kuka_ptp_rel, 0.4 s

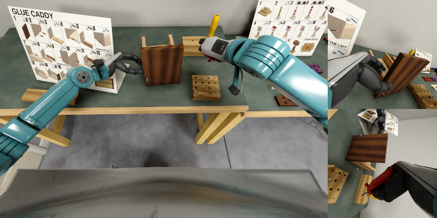R joints 47 44 -48 127 19 -68 -6, 532 -172 1016, 65 -31 -70, 53 84 12, 35, tips 15 22 124, 21 72 125, 4 72 125. L joints 32 37 -39 93 75 -27 42, 554 101 928, 6 -90 -42, -100 -7 2, 39, tips 15 -20 124, 21 -74 125, 4 -74 125. Torso joints 328. Base. Head 0 62. Camera 126 0 1364, 47 0 -88, 0 -100 0

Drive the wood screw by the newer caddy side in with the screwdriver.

R: PTP_REL {A1 -6.55, A2 5.31, A3 -6.28, A4 8.73, A5 -13.76, A6 5.93, A7 -3.37}
R: GRIP(20.5)
L: PTP_REL {A1 0.45, A2 -3.91, A3 -1.27, A4 -2.74, A5 -3.46, A6 0.91, A7 0.73}
L: GRIP(40.2)
